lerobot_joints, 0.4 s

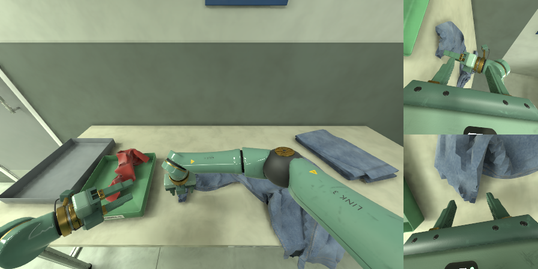R joints 82 -3 -101 75 -136 89 48, 458 81 862, 14 2 -99, 15 -99 0, 65. L joints 71 91 -109 135 -94 -19 62, 381 233 995, 68 -69 -25, 5 -30 95, 66. Torso joints 344. Base. Head 0 37. Camera 150 0 1395, 80 0 -60, 0 -100 0
{"right_j1.pos": 81.7, "right_j2.pos": -3.4, "right_j3.pos": -100.7, "right_j4.pos": 75.1, "right_j5.pos": -136.3, "right_j6.pos": 89.2, "right_j7.pos": 48.3, "right_grip.pos": 59, "left_j1.pos": 71.3, "left_j2.pos": 91.3, "left_j3.pos": -109.0, "left_j4.pos": 134.9, "left_j5.pos": -93.7, "left_j6.pos": -19.4, "left_j7.pos": 62.3, "left_grip.pos": 60, "t1.pos": 344.5, "forward.pos": 0.0, "left.pos": 0.0, "turn_left.pos": 0.0, "pan.pos": 0.1, "tilt.pos": 37.2}

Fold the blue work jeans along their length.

{"right_j1.pos": 76.6, "right_j2.pos": -4.8, "right_j3.pos": -102.2, "right_j4.pos": 69.9, "right_j5.pos": -138.2, "right_j6.pos": 84.4, "right_j7.pos": 49.1, "right_grip.pos": 60, "left_j1.pos": 71.3, "left_j2.pos": 91.3, "left_j3.pos": -109.0, "left_j4.pos": 134.9, "left_j5.pos": -93.8, "left_j6.pos": -19.4, "left_j7.pos": 62.5, "left_grip.pos": 60, "t1.pos": 344.5, "forward.pos": 0.0, "left.pos": 0.1, "turn_left.pos": 0.0, "pan.pos": 0.0, "tilt.pos": 37.3}
